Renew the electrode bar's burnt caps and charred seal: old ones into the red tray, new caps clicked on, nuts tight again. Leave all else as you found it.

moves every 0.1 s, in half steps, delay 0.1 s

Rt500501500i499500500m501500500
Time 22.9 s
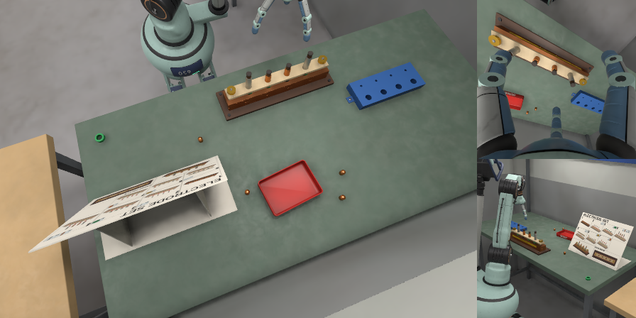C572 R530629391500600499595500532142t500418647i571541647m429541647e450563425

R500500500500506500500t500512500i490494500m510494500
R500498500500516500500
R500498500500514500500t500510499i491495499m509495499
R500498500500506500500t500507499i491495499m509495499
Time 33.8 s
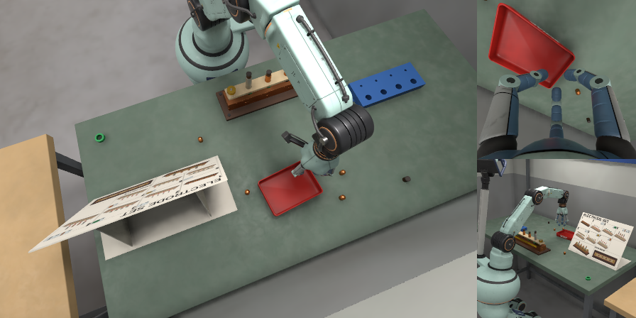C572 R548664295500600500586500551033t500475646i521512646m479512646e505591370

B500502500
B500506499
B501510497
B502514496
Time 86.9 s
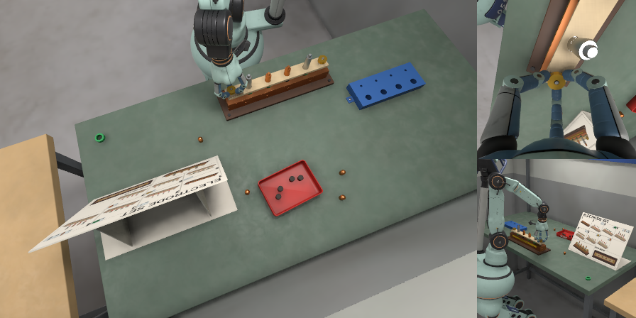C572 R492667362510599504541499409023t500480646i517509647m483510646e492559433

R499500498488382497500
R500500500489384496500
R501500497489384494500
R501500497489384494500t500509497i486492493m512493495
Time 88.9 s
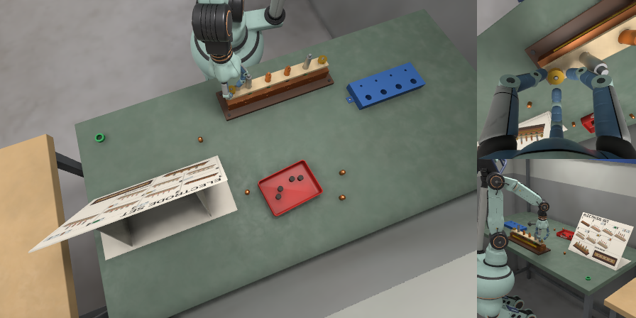C572 R491664362510599504564496424035t500475647i523513647m478513647e492559435

R500500500512616503500
R500500500512616503500
R500500500512616503500
R500500500512616503500
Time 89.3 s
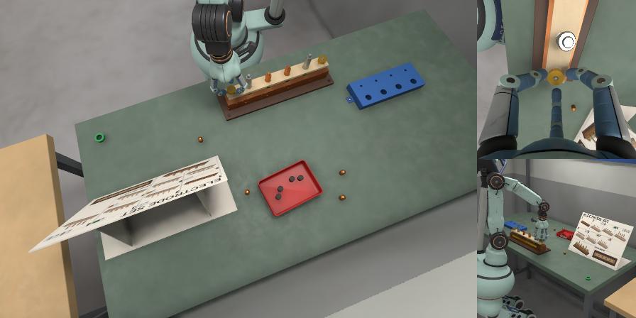C572 R491664362510599504481506402035t500475647i523513647m478513647e492559435

R500500500511614504500
R500500500511616506500
R500500500512618503500
R500500500512618503500
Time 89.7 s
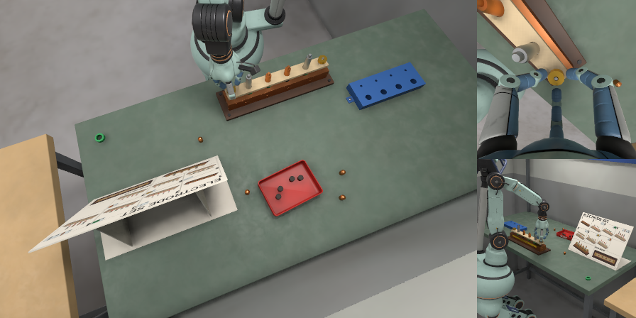C572 R491664362509599504418510443035t500475647i523513647m478513647e492559435

R500502500512616503500
R500508500511616504500
R500514500511616504500t500506500i495497500m504497500
R501516502512616503500
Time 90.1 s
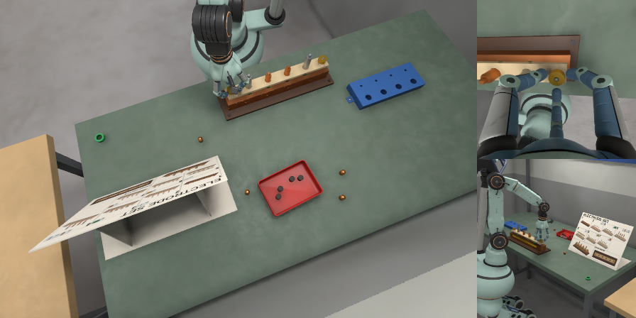C572 R491665362510599503408508539035t500475647i523513647m478513647e492559434

R500514500511602504500t500506500i495497500m505497500
R500506500503518501500t500501500i495497500m501500500
R500500500492430497500t500502499i498499499m503498499
R500500500488392497500t500507497i493496496m509495496
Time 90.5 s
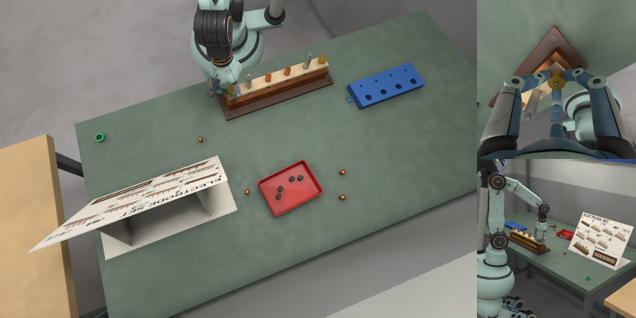C572 R491667362510599504435503576027t500480647i518511647m481511647e492559433

R500500500488386497500t500512495i488492493m514492493
R500500500489382496500t500515493i485490491m518491490
R500500500489382496500
R500498500488382497500
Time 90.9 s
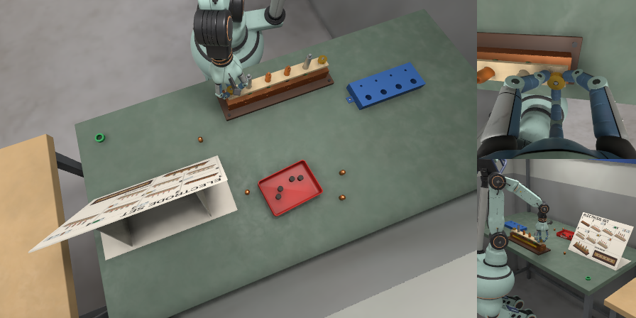C572 R492667362510599504400510501024t500480647i517510646m482510646e492559433

R500498500488384497500m516492492
R499498498487384495500i485490492
R499498498489384494500
R499498498488382497500
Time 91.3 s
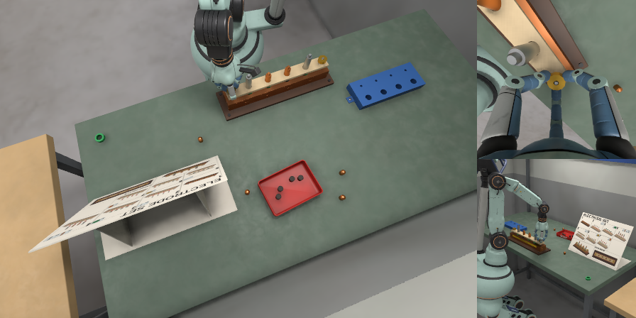C572 R492667362510599504446509416024t500480647i517510646m483510646e492559433

R499498498488382497500
R499498498487382495500
R499500498489384494500
R499500498488384497500
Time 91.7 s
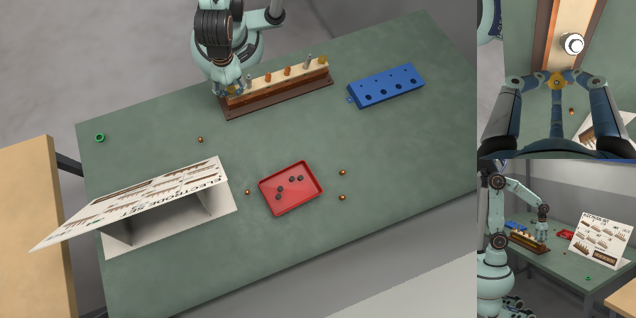C572 R491667362510599504531501405023t500481647i518510647m483510646e492559433

R501498497488382497500i483490490m514490493
R501498497487382495500
R501500497489384494500
R501500497488386497500
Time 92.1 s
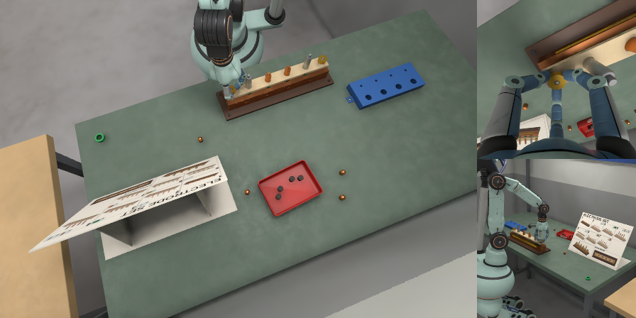C572 R491667362510599504594492466023t500481646i518510647m483510646e492559433

R501500497488386497500t500510496i487492493m511492495
R502498499489382494500t500503499i495497498m504497498
R502498499491400495500t500499500i501500500m499500500
R502492499497484499500t500497500i503501500m498501499
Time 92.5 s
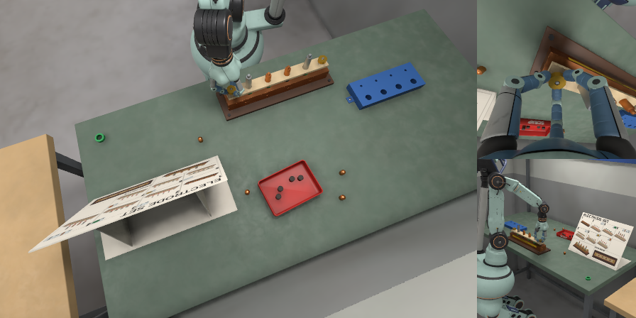C572 R491667362510599504590490542024t500481646i518511647m482511647e492559433

R502486499505570502500t500495500i504502500m497502499
R500484500511608504500
R500486500512618503500
R500492500512618503500t500499500
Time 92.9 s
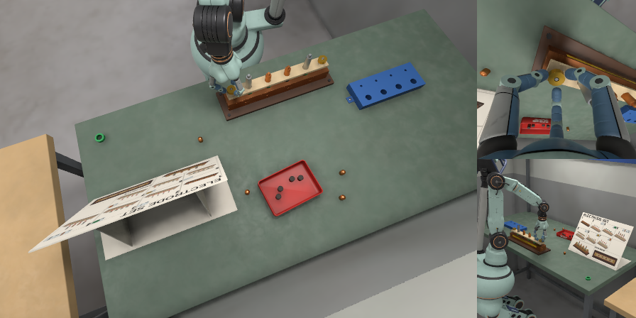C572 R492664362509600503600491503033t500476646i522513647m479513646e492559435

R500498500512616503500t500499500i500500499
R500502500512614503500
R500502500512618503500m499500500
R500500500512616503500m499500501
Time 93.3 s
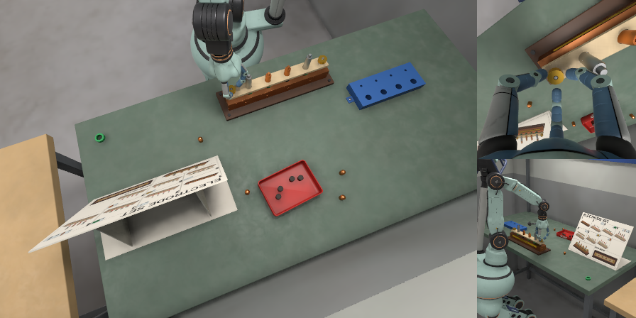C572 R492664362509599504573496431034t500475646i522513647m479513646e492559435

R500500500512618503500
R500500500511616504500
R500500500511618504500
R500500500512616503500
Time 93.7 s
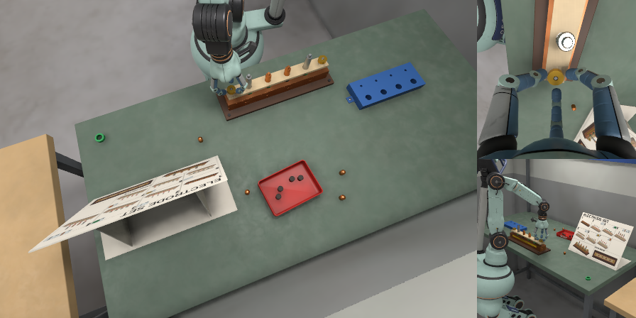C572 R492664362509599504481505402035t500475646i522513646m478513647e492559435

R500500500512616503500
R500500500512618503500
R500500500511616504500
R498500501511616504500
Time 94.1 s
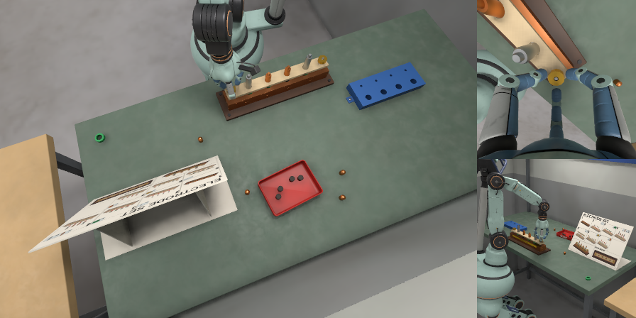C572 R492664362510599504418510444035t500475646i522513646m478513647e492559435

R500500500512616503500
R500508500512618503500
R500514500511616504500t500505500i496498500m505497500
R500516500511616504500
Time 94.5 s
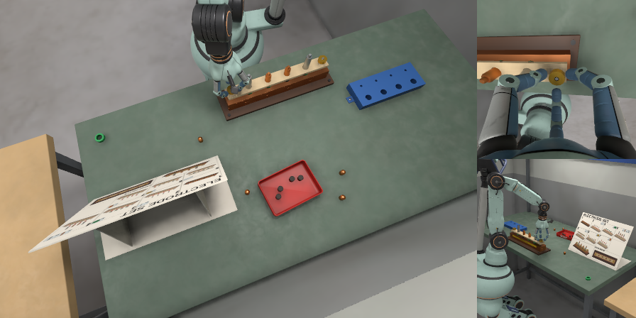C572 R491664362510599504405508530035t500475646i522513646m478513647e492559435

R500514500511608504500t500505500i496498500m505497499
R500508500508570503500t500499500i496498500m501499499
Rt500499500i496497500
Rt500503499i497498499m504497499
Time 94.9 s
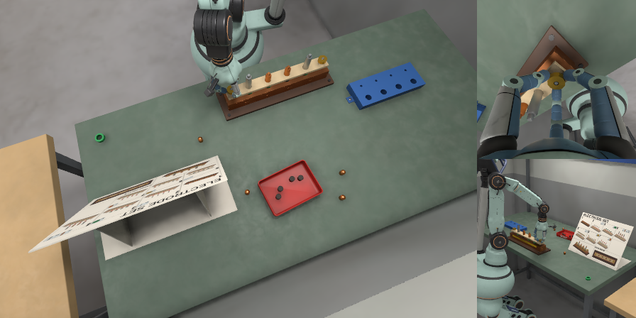C572 R491667362510599504450501587027t500478647i518510647m481512647e492559433

Rt500508497i492496496m510494496
R502502499499492498500i493496496m509494496
R500500500495450498500t500507497i491495495m510494495
R500498500490406498500t500508497i490494495m511493495
